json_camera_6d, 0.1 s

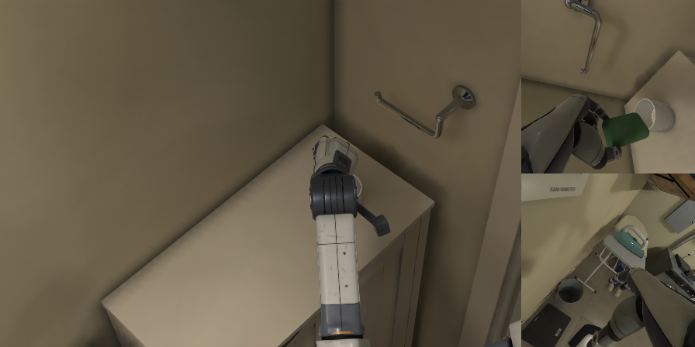R 528 -329 1677, 7 62 78, -74 -50 46, 96, tips 15 -12 123, 21 106 124, 4 106 125, -13 107 122, -28 104 102. L 116 -1 1582, -32 18 93, -50 80 -33, 30, tips 15 -16 124, 14 -78 125, 6 -45 63, -10 -43 56, -22 -42 51. Camera 1396, -7 -62 -78
{"right": {"position": [0.528, -0.329, 1.677], "rotation": [-0.674, 0.606, -0.422, -0.735, -0.497, 0.461], "gripper": 0.096, "thumb": [0.015, -0.012, 0.123], "index": [0.021, 0.106, 0.124], "middle": [0.004, 0.106, 0.125], "ring": [-0.013, 0.107, 0.122], "little": [-0.028, 0.104, 0.102]}, "left": {"position": [0.116, -0.001, 1.582], "rotation": [0.804, 0.571, 0.167, -0.500, 0.800, -0.332], "gripper": 0.030, "thumb": [0.015, -0.016, 0.124], "index": [0.014, -0.078, 0.125], "middle": [0.006, -0.045, 0.063], "ring": [-0.010, -0.043, 0.056], "little": [-0.022, -0.042, 0.051]}}

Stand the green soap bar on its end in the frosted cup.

{"right": {"position": [0.528, -0.329, 1.677], "rotation": [-0.674, 0.606, -0.422, -0.735, -0.497, 0.461], "gripper": 0.096, "thumb": [0.015, -0.012, 0.123], "index": [0.021, 0.106, 0.124], "middle": [0.004, 0.106, 0.125], "ring": [-0.013, 0.107, 0.122], "little": [-0.028, 0.104, 0.102]}, "left": {"position": [0.131, -0.015, 1.589], "rotation": [0.688, 0.691, 0.224, -0.607, 0.716, -0.345], "gripper": 0.015, "thumb": [0.019, -0.060, 0.108], "index": [0.021, -0.033, 0.107], "middle": [0.006, -0.045, 0.063], "ring": [-0.010, -0.042, 0.056], "little": [-0.022, -0.042, 0.050]}}
